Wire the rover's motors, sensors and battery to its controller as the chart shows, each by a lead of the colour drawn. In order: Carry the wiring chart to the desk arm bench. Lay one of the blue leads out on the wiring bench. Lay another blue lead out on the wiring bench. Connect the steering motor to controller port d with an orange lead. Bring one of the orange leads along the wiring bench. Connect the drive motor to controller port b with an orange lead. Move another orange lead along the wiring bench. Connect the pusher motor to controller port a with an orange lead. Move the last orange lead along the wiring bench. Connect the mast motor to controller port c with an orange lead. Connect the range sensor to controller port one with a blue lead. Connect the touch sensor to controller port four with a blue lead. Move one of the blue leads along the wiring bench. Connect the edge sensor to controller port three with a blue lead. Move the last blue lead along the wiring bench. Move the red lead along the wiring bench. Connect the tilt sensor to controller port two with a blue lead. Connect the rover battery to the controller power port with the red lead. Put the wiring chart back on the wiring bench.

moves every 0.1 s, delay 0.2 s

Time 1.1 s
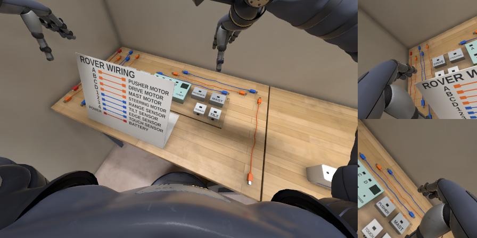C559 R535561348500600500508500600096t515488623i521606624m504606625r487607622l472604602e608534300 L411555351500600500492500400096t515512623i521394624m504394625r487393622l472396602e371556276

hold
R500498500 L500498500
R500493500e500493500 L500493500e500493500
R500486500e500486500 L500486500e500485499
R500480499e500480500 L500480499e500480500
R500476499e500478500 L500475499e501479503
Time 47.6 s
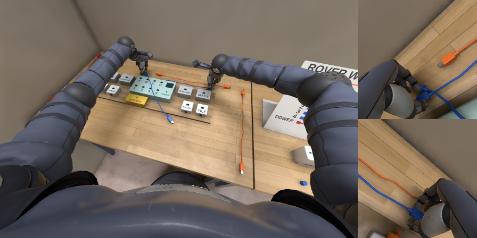C558 R546632384496599487526514596010t515529624i515565625m506544574r490540566l479539560e595561309 L450628412489599491474489404008t515472625i516440624m506457574r490460566l479461559e422578318

Rt500504500i501495500 Lt500494500i500500502
Rt500499500i500497500 Lt500495500i500500502
Rt500503499i500497499 Lt500500499i499498502
Rt501508497i501493497m500500497r500500498l500500498 Lt501502500i499498503
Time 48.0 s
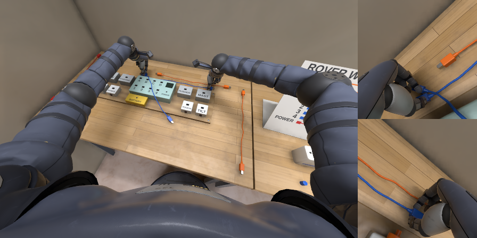C559 R546632384496599487526514596006t515532624i516561625m506544574r490540566l479539560e595561309 L450629412489599491474488404000t515466625i517446623m506457574r490460566l479461559e423578318

Rt501512496i502491496r500500497l500500497 Lt502498500i500498501
Rm500500497r500500497 Lt502494499i501504498m500500499
Rm500500497r500500497l501500497 Lt503490497i502509495m500500497r500500497l501500497
Rt500509498m500500497r500500497 Lt503486497i502513495
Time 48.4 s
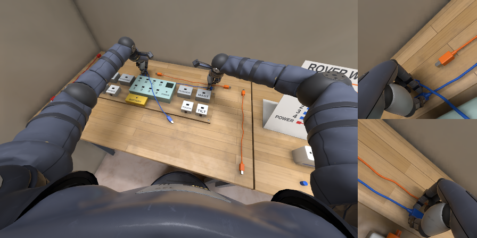C559 R547632384496599486526514596004t516533624i516560625m506544572r490540564l479539558e595561309 L450630411488599490474487404000t513464624i516444627m506457574r490460566l479461559e423578318

Rm500500497r500500497l500500498 Lm500500497r500500497
Rm500500497r500500497l500500498 Lt503486497m500500497r500500497l501500498
Lt503486496i502512495m500500497l501500498
Rm500500497r500501498l500501498 Lm500500497r500500497l500500498
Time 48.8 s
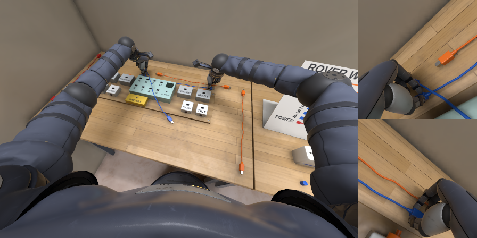C559 R546632384496599486526514596004t515534624i516560624m506544568r490540560l479539555e595561309 L450629411488599489474487404000t513462625i516445626m506457570r490460562l479461556e423578318

Li502512495m500500497r500500497l500500498
Rt501509497m500500497r499501498l500501498
Lm500500497r500499498l500499498
R499502503
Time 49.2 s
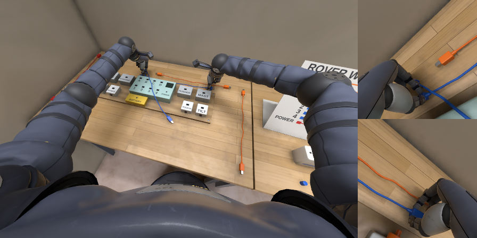C559 R546632384496599486526514596004t515534624i516560624m506544565r491540558l479540553e595561309 L450629411488599489474487404000t513462625i516446625m506457567r491460559l479461554e423578318

Rm500501499r500502499l500501499
Lm500499498r499499499l500499499
R500502502
hold
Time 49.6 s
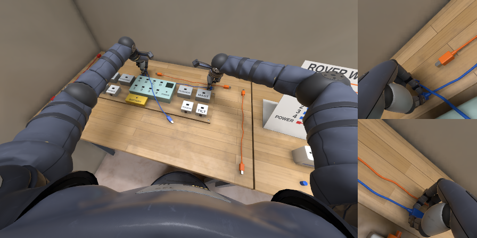C559 R546632384496599486526514596004t515534624i516560624m506545563r490542556l478541551e595561309 L450629411488599489474487404000t513462625i516446625m507456564r491460557l479460552e423578318

L498509500i502511496r500499499l500499499
L499504500t503493497i501504498m500500502r500500501l500500501
L499499500t502505499i500493500m500501507r500501506l500501503
L499492500500500500500t502513500i499486500m500503508l501502507
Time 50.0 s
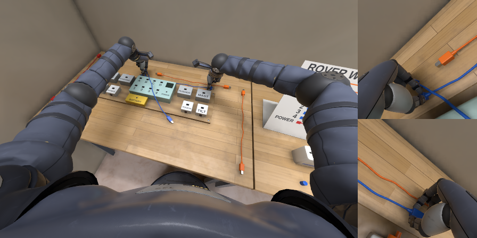C559 R546632385496599486526514596004t515534624i516560624m507545562r490542556l478542551e595561309 L450629411488599489474487404000t513462625i516446625m507455563r490459557l478459551e423578318

Rt502511497i501492498 L500484500t501515500i498486500m500501508l500501504
L500479500t500510500i499491500r500500502
L500480500t500503500r500500502l500500502
L500488501r500500502
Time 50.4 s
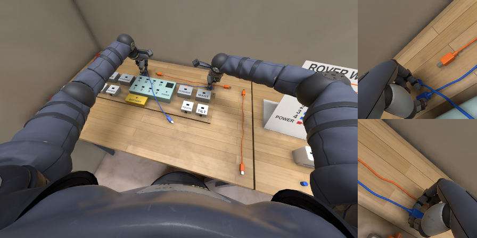C559 R547632384496599486526514596004t515533624i516560624m507545562r490542556l478542551e595561309 L450626410488599489474486404012t515473624i516433625m507458572r490460562l478460557e422577318

Lr500500502
Lr500500502l501500501
hold
hold
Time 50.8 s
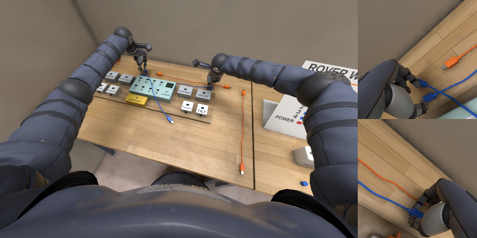C559 R546632384496599486526514596004t516533624i516560625m507545562r490542556l478542551e595561309 L450620411488599489474486404017t515476624i515430625m507457574r490460565l478460559e421575318

L500500500501501500500
L501500502503507501500
L501499504505513503500
L501499505506515504500
L500500505506516504500
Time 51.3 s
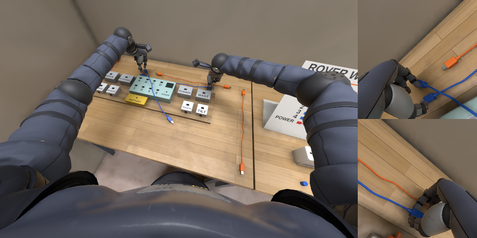C559 R546632384496599486526514596004t516533624i516560625m507545562r490542556l478542551e595561309 L450620411487599492470488405017t515476624i515430625m507457574r490460566l479461559e421575318

L500500505506516503500
L500499505507516503500
L500499505507516503500
L500499505506516504500
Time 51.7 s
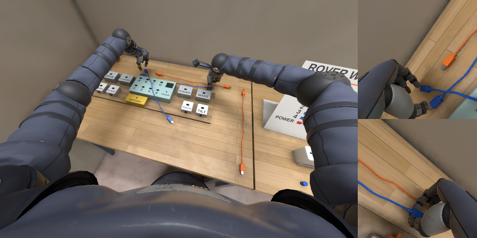C559 R546632384496599486526514596004t516533624i516560625m507545562r490542556l478542551e595561309 L450620414481598505449494414017t515476624i515430625m507457574r490460566l479461559e419576317

L500499505506516504500
L501499505506516503500
L500500505506516503500
L500500505507516503500
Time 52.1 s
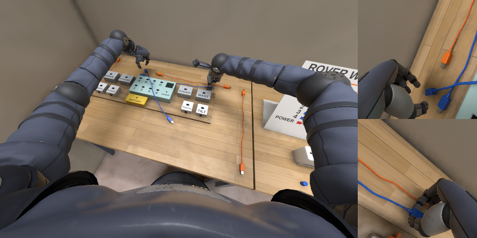C559 R546632384496599486526514596004t516533624i516560625m507545562r490542556l478542551e595561309 L450619417479595521427499431017t515476624i515430625m507457574r490460566l479461559e418577317

L500499505507516504500
L500499505506515504500
L500499503504510502500
L500500501
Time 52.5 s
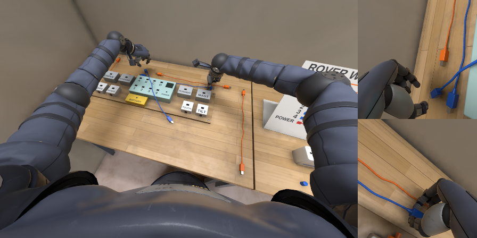C559 R546632384496599486526514596004t516533624i516560625m507545562r490542556l478542551e595561309 L450619419480592534415500448017t515476624i515430625m507457574r490460566l479461559e418577316

hold
hold
L501510499499502500500t500499500e499500500
Re500498501 L502519497499503500500t500495499i500505499m500500499r500500499l500500499e500505499
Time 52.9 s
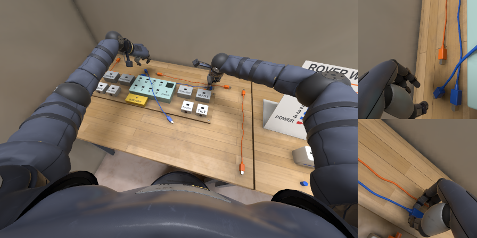C559 R546632384496599486526514596004t516533624i516560625m507545562r490542556l478542551e595561309 L450618420481590539410500456017t515476624i515430625m507457574r490460566l479461559e419577317

L501522496499503500500t500497500i500503500m500500501r500500501l500501500
L502522497499503500500t500498500m500500501r501500500
L502520498t500495499i500505499m500499499r500500499l500500499
L501515499t499500500i500501500m500499500r499500500l500500501
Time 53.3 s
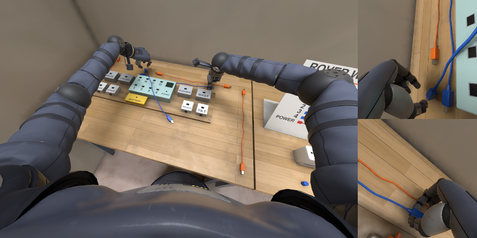C559 R547631384496599487526514596004t516533624i516560625m507545562r490542556l478542551e595559309 L451624419483591538409500459012t515472624i515433625m507457573r490460566l479461559e419578316

L500508500t500496499i500504499m500500499r499500499l500499500
L500504500t500501500i500499500m499500501r500500501l500500501
L500501500t500496499i500504499m500500499r500500499l500500499
Lt500501501i500499501m500500501r500500501l501500500
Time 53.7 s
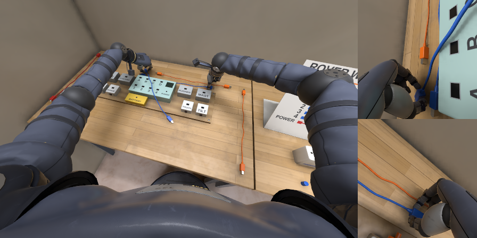C559 R546631384496599487526514596004t516533624i516560625m507545562r490542556l478542551e595559309 L451630418483591538408500460009t515470624i515436625m507456573r490460566l478461559e421580316

Lt500497500i500503500m500500499r500500499l501500499
Lt500499501i500501501m500500501r500500501l500500501
Lt500497501i500503501
Li500503501
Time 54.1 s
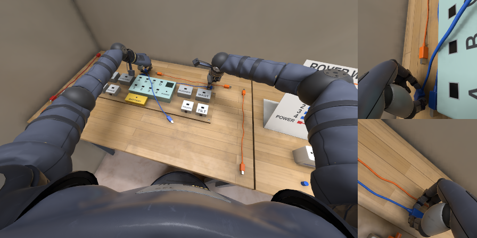C559 R546631384496599487526514596004t516533624i516560625m507545562r490542556l478542551e595559309 L451630418483591538408500460006t515468624i516438625m506457573r490460565l479461559e421581316

Lt500496500i501506500
Rt503510497 Lt500496498i500505498r500500499
Lt501492497i501508497m500500498r500500497l501500498
Lt502488496i502511496m500500497
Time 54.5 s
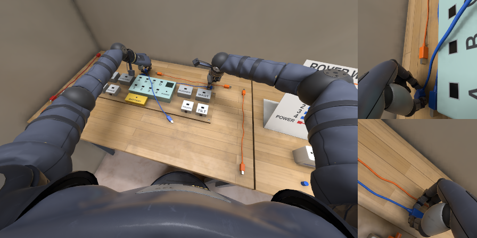C559 R546631384496599487526514596004t516533624i516560625m507545562r490542556l478542551e595559309 L451630418483591538408500460004t515467625i516439626m507457574r490460566l478461560e421581316

Lm500500497r500500497l501499497
Lm500500497r500500497
Lt501489497m500500497r500500497l501500498
Lm500500497r500500497l500500498
hold
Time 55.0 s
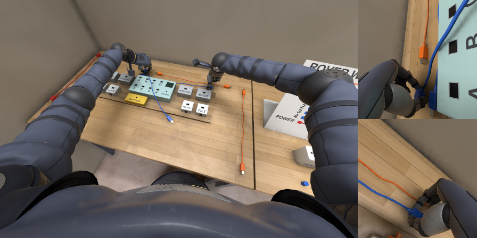C559 R546631384496599487526514596004t517533624i516560625m507545562r490542556l478542551e595559309 L451630418483591538408500460003t515466624i516440626m507456570r490460562l479460556e421581316

L500495499501500500500t501484495i502515494m500500497r500499497l500500498
L500484498503500500500i502516494m500500497l500499498
R500502499 L497473495504498501500t502483494m500500497r500499498l500499498
Rt500511497 L495464491505497501500i503516494m500500497r500499498l500499498
L490461486506495502500
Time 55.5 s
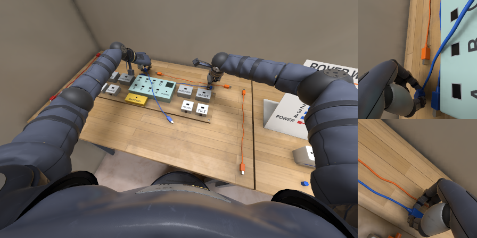C559 R546631384496599487526514596004t517533624i516560625m507545562r490542556l478542551e595559309 L451627418483590540408500460003t515466624i516440625m507456566r490459558l478460553e418581315

L482462481505491502500
L474469476504488501500m500499499r500499499l500499499
L467479473503487501500
L464489471501486500500
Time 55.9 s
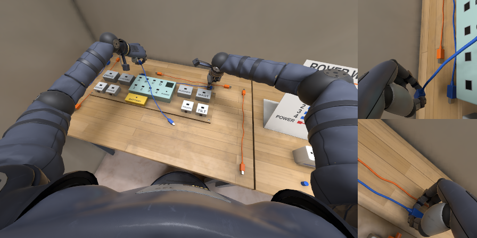C559 R546631384496599487526514596004t517534624i516560625m507545562r490542556l478542551e595559309 L446611412477586545412501452003t515466624i516440625m507456563r490459557l478459552e405579309

L463495469500484500500e467494470
L463500467500484500500
L465501466499484500500
L467502464499484500500
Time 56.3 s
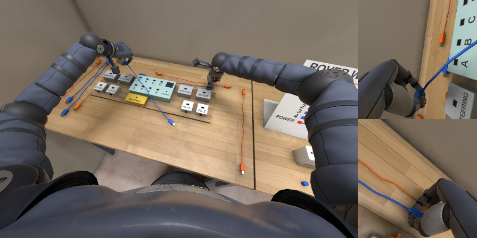C559 R547631384496599487526514596004t517534624i516560625m507545562r490542556l478542551e595559309 L431605399467584542424503435003t515466624i516440625m507455562r490458556l478458551e389577296

L468503462499484500500
L471504461499484500500
L473505460500484500500
L474510460500485501500
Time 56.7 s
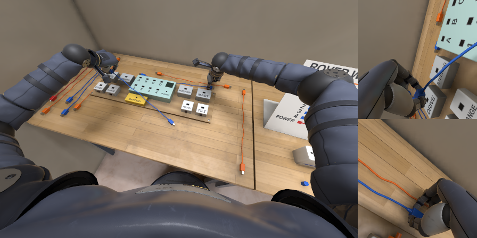C559 R546631384496599487526514596004t517534624i516560625m507545562r490542556l478542551e595559309 L415605383458585533442503419003t515466624i516440625m507455562r490458556l478458551e378573282

L474515461500485502500
L477523466500487503500
L481533475501490504500
L486538485501494505500
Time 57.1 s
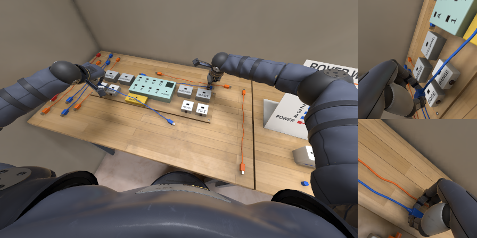C559 R546631384496599487526514596004t517534624i516560625m507545562r490542556l478542551e595559309 L403609365450584523462503407003t515466624i516440625m507455562r490458556l478458551e370565267

L490537492501497505500
L492531496500498504500
L493525499
L495517501500499501500
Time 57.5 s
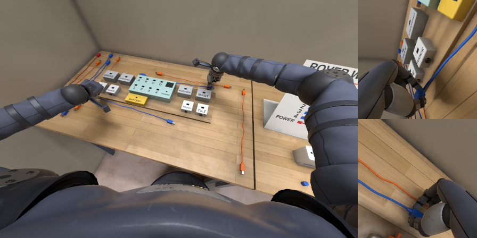C559 R546631384496599487526514596004t517534624i516560625m507545562r490542556l478542551e595559309 L396624357443580519472503404003t515466624i516440625m507455562r490458556l478458551e369566263

L497508500
hold
L500501500
hold
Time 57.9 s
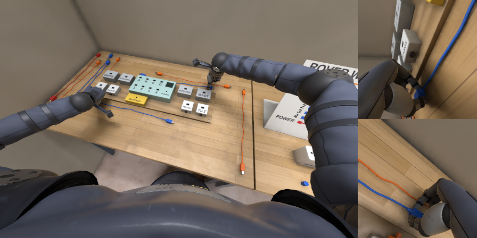C559 R546631384496599487526514596004t517534624i516560625m507545562r490542556l478542551e595559309 L394632356441579518474502404003t515466624i516440625m507455562r490458556l478458551e369569263

Lt502491497i501509497
Lt500499500i500501500
Lt500501500i500499500
Lt500503500i500498500
Lt500503500i500496500
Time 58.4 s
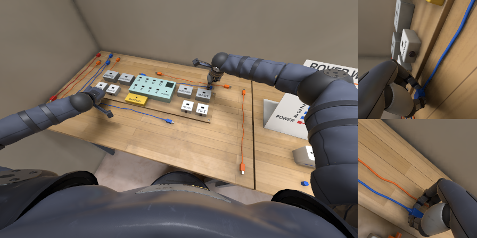C559 R546631384496599487526514596004t517534624i516560625m507545562r490542556l478542551e595559309 L394632356441579518473502404005t515467624i516439626m507455562r490458556l478458551e369569263

Lt501505500i500494500m500500502r500501502l500501501
Lt501506500i500493500m500501505r500501504l501502503
Lt501506500i499494500m500503506r500502507l501502506
Li499496500m499501507l500500504
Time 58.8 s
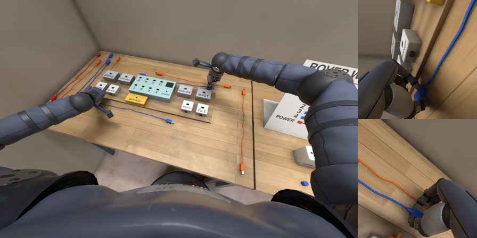C559 R546631384496599487526514596004t517534624i516560625m507545562r490542556l478542551e595559309 L394632356441579518473502404011t514471624i516435625m507455564r490458557l478459551e369569263

Lt501503500m499500506r500500504l500500502
Li500501500m500499504r500500502l500500502
Lt502502501i500503500r500500502
Lm500500502r500500502
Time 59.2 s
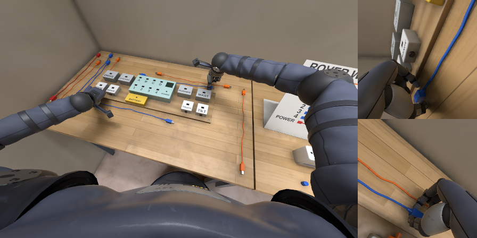C559 R546631384496599487526514596004t517534624i516560625m507545562r490542556l478542551e595559309 L394632356441579518473502404016t514475624i515430625m506457572r490460564l478460556e369569263

Lt502501501l500500501
Ll501501502
L500495500t502503500i500498500
L501483501
L503470505500500499500t500501500
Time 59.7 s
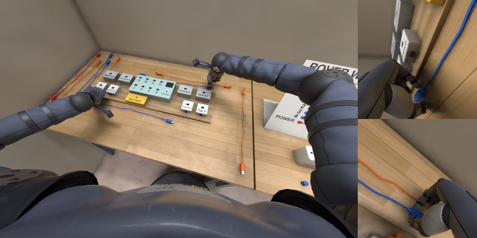C559 R546631384496599487526514596004t517534624i516560625m507545562r490542556l478542551e595559309 L394632356441579518473502404015t514475624i515432625m506457574r490460566l478460559e369569263

L508461510499500498500t499499500
L514459516498501496500
L520462524496501494500e509507524
L526468530495500493500
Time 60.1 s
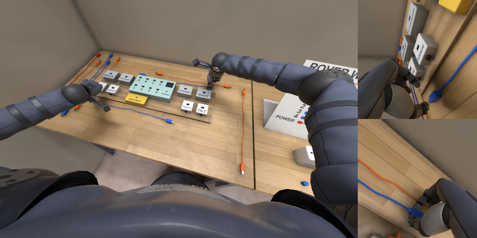C559 R546631384496599487526514596004t516534624i516560625m507545562r490542556l478542551e595559309 L396620358442580517473502404018t516477624i515431625m506457574r490460566l479461560e369566264

Rt500510497 L530475535495500492500
L532483537494501491500
L533489538494501490500
L534494539494501490500
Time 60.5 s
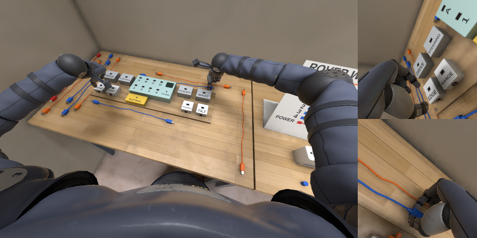C559 R546631384496599487526514596004t516534624i516560625m507545562r490542556l478542551e595559309 L406607370451586512473498404017t515476624i515431625m506457574r490460566l479461560e375572278

L535497539495501491500
L535500539495501491500
L533504540494501490500
L532509539494500490500
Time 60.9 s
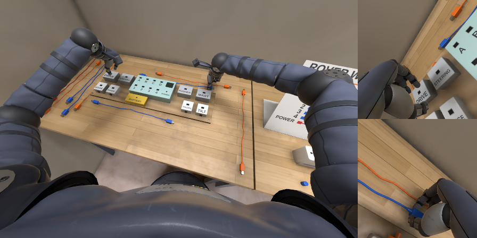C559 R546631384496599487526514596004t516534624i516560625m507545562r490542556l478542551e595559309 L422604387464593504471493405017t515476624i515431625m506457574r490460566l479461560e390577297

L530515538495500491500
L526520534496501492500
L520526528496501493500
L513528521497500494500
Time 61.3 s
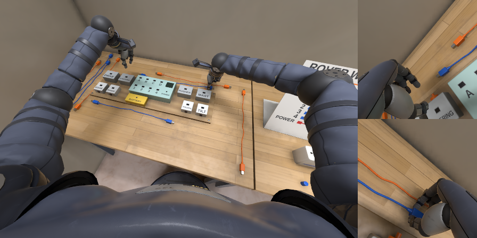C559 R546631384496599487526514596004t516534624i516560625m507545562r490542556l478542551e595559309 L437607403479598495468488406017t515476624i515431625m506457574r490460566l479461560e409576312

L507527514499499496500
L502520508500499498500
L500511503
hold
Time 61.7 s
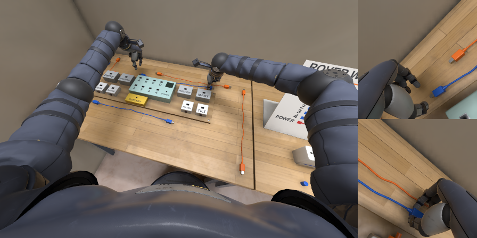C559 R546631384496599487526514596004t516534624i516560625m507545562r490542556l478542551e595559309 L444618412487599489466486407017t515476624i515431625m506457574r490460566l479461560e423575319

hold
L499500500
L502503498t500498500i500501500
L508508494t500494499i500505499m500500499r500500499l500500499
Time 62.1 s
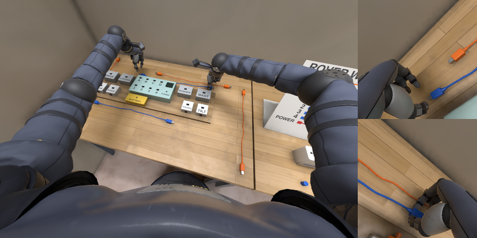C559 R546631384496599487526514596004t516534624i516560625m507545562r490542556l478542551e595559309 L444621413488599489467486407017t515476624i515431625m506457574r490460566l479461560e424575319

L511514492500501499500t500499500i500501500m500499500r499500500l499500500
L510518493t500496499i500504499m500500499l500500499
L507518495500500500500t500499500i500501500m500500501r500500501l500500501
L505517497t500498500i500502500m500500501l501500500
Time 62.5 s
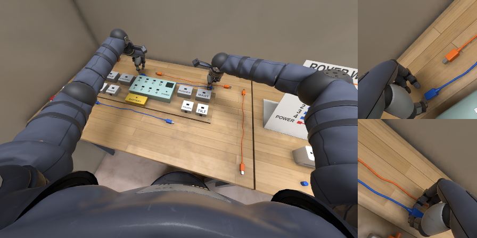C559 R546631384496599487526514596004t516534624i516560625m507545562r490542556l478542551e595559309 L447624411488599490466486407013t515473624i515433625m506457574r490460565l479461559e423578318

L502513499t500495499i500505499m500500498r500500498l500500499
L501506500t500501500i500499500m500499500r500500499l501500500
Lt500497500i500503500m500500499l500500499
Lt500501501i500498501m500500501r500500501l500500501
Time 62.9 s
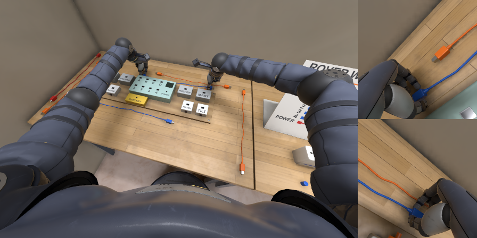C559 R546631384496599487526514596004t516534624i516560625m507545562r490542556l478542551e595559309 L449631409488599490466486407009t515470624i516436625m506457574r490460566l479461559e423582316

Lt500496499i500503499m500500499r500500499l500500499
Lt500491498i501509498m500500497r500500497l501500497
Lt500490497i501510497
Li501508498m500500497r500500497
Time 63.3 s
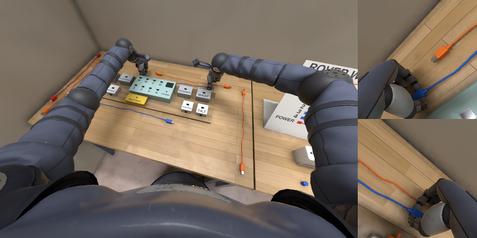C559 R546631384496599487526514596004t516534624i516560625m507545562r490542556l478542551e595559309 L449631410488599490466486407006t515468623i516438624m506456573r490460565l479461559e424582316

Lt501492498i501508498m500500497r500500497l500500498
Lm500500497l500500498
Lm500500497r500500497l500499498
Lt501491498i501509498m500500497r500499497l501499498
